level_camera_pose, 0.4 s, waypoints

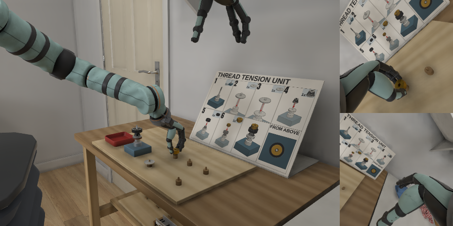R 95 -15 541, 0 100 0, 94 0 35, 81, tips 13 -10 103, 18 89 104, 3 89 105. L 15 324 813, 0 100 0, -68 0 -74, 19, tips 12 -23 104, 20 -55 105, 5 -55 105. Base. Camera 367, 0 24 97, 100 1 0
R524496385500600500594500535081t500500500i500500500m500500500 L504581453500600500432500426019t500500500i500500500m500500500 B500500500

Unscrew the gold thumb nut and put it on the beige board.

L504582453500600500432500426003t501488497i499507498m500505498
